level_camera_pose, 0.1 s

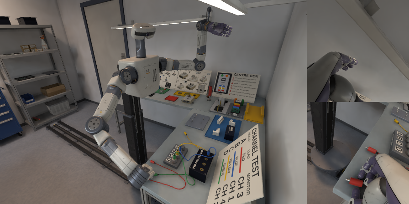R -108 726 545, -27 95 14, 47 0 88, 12, tips 17 27 106, 18 66 108, 6 44 73, -10 40 63, -21 39 58. L 419 0 1016, -27 14 -95, -96 -16 25, 96, tips 15 12 123, 21 -106 124, 4 -106 125, -13 -107 122, -28 -104 102. Base. Camera 722, -2 43 90, 100 6 0
R473682386473595514547500588012t500500500i500500500m500500500r500500500l500500500 L605500504473514405404484525096t500500500i500500500m500500500r500500500l500500500 B500500500

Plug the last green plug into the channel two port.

R473681386473595514547500588004t501507498i501494498m500500497r500501498l500500498
